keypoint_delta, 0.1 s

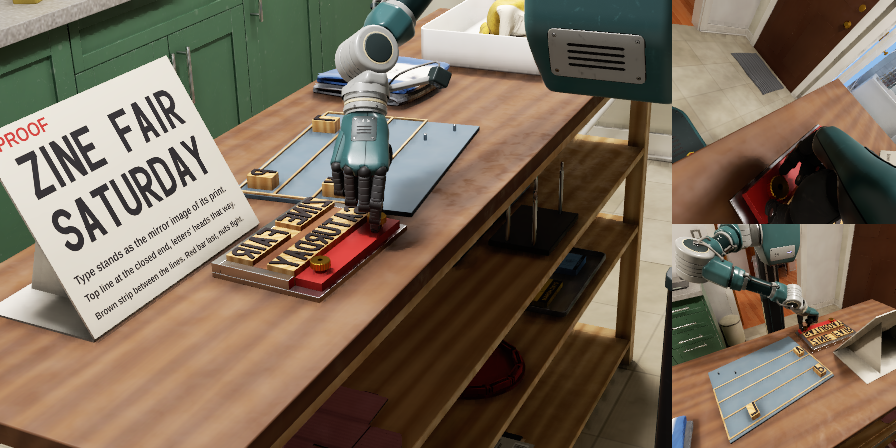R 26 627 1400, 0 100 0, -11 0 -99, 18, tips 15 24 124, 15 70 126, 6 43 74, -10 41 65, -22 39 58. Base. Camera 664, -2 41 91, 100 5 0

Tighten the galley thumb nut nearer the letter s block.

R500499499497501491503501510t501508499i501490498m500500498r500500499l501500499 B500500500
